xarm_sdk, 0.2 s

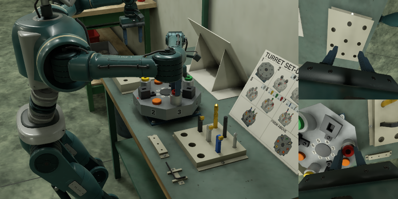R 461 -111 137, 0 0 -100, -1 -100 0, 33. L 425 320 212, 0 0 -100, -100 1 0, 61. Base. Camera -49 -1308 798, 28 84 -47, 94 -34 -4
right.set_servo_cartesian([461.3, -110.7, 136.6, 179.9, 0.0, -0.5])
right.set_gripper_position(255)
left.set_servo_cartesian([424.8, 319.8, 212.1, 180.0, -0.1, -90.6])
left.set_gripper_position(469)
base.move(0.0, 0.0, 0.0)

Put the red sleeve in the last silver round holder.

right.set_servo_cartesian([462.2, -110.2, 135.6, 179.9, 0.0, -0.5])
right.set_gripper_position(363)
left.set_servo_cartesian([424.9, 319.7, 212.1, 180.1, 0.0, -90.6])
base.move(-0.2, 0.0, 0.0)
